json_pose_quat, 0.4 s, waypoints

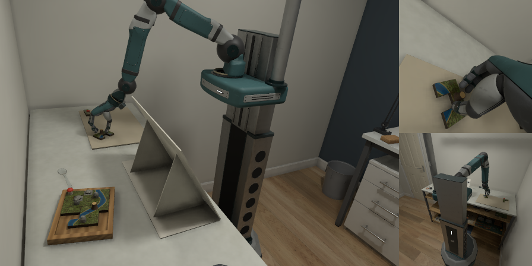R 552 -205 34, 0 0 -100, 91 -41 0, 29, tips 15 25 124, 22 69 125, 4 69 125. Base. Camera 758 982 584, -47 -78 -42, -87 48 10
{"arm": {"position": [0.552, -0.205, 0.034], "rotation": [0.000, 0.840, 0.543, 0.000], "gripper": 0.029, "thumb": [0.015, 0.025, 0.124], "index": [0.022, 0.069, 0.125], "middle": [0.004, 0.069, 0.125]}, "base": [0.000, 0.000, 0.000]}

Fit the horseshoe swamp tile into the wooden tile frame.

{"arm": {"position": [0.552, -0.205, 0.033], "rotation": [0.001, 0.837, 0.547, 0.000], "gripper": 0.020, "thumb": [0.016, 0.030, 0.124], "index": [0.022, 0.065, 0.125], "middle": [0.004, 0.064, 0.125]}}
